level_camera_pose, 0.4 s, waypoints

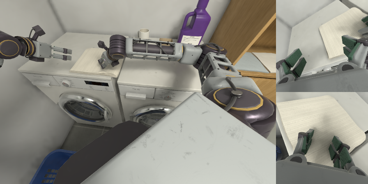R -188 387 539, -47 70 53, 76 0 65, 59. L -396 286 487, 5 59 80, 97 17 -18, 112. Camera 423, 0 78 63, 100 0 0
R453597385453570553576500565059 L401572372505559580597517482112

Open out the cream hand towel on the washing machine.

R453598385454571553576500565058 L403574366510573568599499486112
